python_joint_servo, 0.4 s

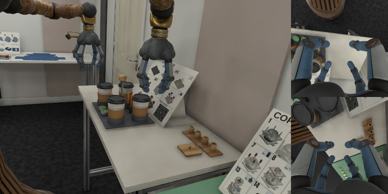R joints 60 106 -99 120 100 -74 128, 588 -283 229, 0 1 -100, 33 -94 -1, 56, tips 0 -38 179, 38 0 179, 0 38 179, -38 0 179. L joints 69 87 -90 143 88 -92 35, 440 259 209, 0 0 -100, -78 62 0, 93, tips 0 56 179, 56 0 178, 0 -56 179, -56 0 178. Torso joints 405. Base. Camera 222 -972 453, 41 85 -33, 91 -41 9
right.servo_j([1.053, 1.851, -1.734, 2.090, 1.738, -1.285, 2.227])
right.gripper.move(0.056)
right.move_thumb(0.000, -0.038, 0.179)
right.move_index(0.038, 0.000, 0.179)
right.move_middle(0.000, 0.038, 0.179)
right.move_ring(-0.038, 0.000, 0.179)
left.servo_j([1.208, 1.511, -1.576, 2.488, 1.529, -1.612, 0.611])
left.gripper.move(0.093)
left.move_thumb(0.000, 0.056, 0.179)
left.move_index(0.056, 0.000, 0.178)
left.move_middle(0.000, -0.056, 0.179)
left.move_ring(-0.056, 0.000, 0.178)
torso.move(0.405)
base.move(0.000, 0.000, 0.000)

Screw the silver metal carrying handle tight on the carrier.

right.servo_j([1.048, 1.855, -1.736, 2.091, 1.738, -1.286, 2.233])
left.servo_j([1.207, 1.513, -1.573, 2.488, 1.532, -1.613, 0.612])
left.move_thumb(0.000, 0.057, 0.179)
left.move_middle(0.000, -0.057, 0.178)
